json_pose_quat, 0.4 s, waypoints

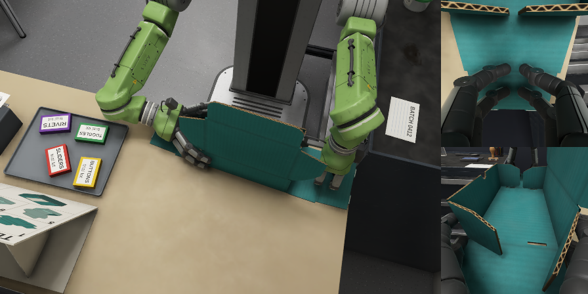R 525 -56 29, -3 97 -26, 100 5 4, 126, tips 19 -80 142, 18 76 144, -18 74 145, -18 -78 143. L 542 237 18, 1 6 -100, -100 8 -1, 10, tips 19 13 146, 18 -13 146, -18 -13 146, -18 12 146. Base. Camera 965 71 841, -45 -11 -88, -27 96 2
{"right": {"position": [0.525, -0.056, 0.029], "rotation": [0.428, -0.538, -0.583, -0.434], "gripper": 0.126, "thumb": [0.019, -0.080, 0.142], "index": [0.018, 0.076, 0.144], "middle": [-0.018, 0.074, 0.145], "ring": [-0.018, -0.078, 0.143]}, "left": {"position": [0.542, 0.237, 0.018], "rotation": [0.025, -0.679, 0.734, 0.019], "gripper": 0.010, "thumb": [0.019, 0.013, 0.146], "index": [0.018, -0.013, 0.146], "middle": [-0.018, -0.013, 0.146], "ring": [-0.018, 0.012, 0.146]}, "base": [0.000, 0.000, 0.000]}

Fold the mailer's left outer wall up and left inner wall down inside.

{"right": {"rotation": [0.426, -0.539, -0.583, -0.434], "gripper": 0.122, "thumb": [0.019, -0.079, 0.142], "index": [0.018, 0.069, 0.146], "middle": [-0.018, 0.067, 0.147], "ring": [-0.018, -0.068, 0.147]}, "left": {"position": [0.540, 0.237, -0.004], "rotation": [0.024, -0.680, 0.733, 0.023], "gripper": 0.001, "thumb": [0.019, 0.009, 0.145], "index": [0.018, -0.005, 0.144], "middle": [-0.018, -0.005, 0.144], "ring": [-0.018, 0.004, 0.143]}}
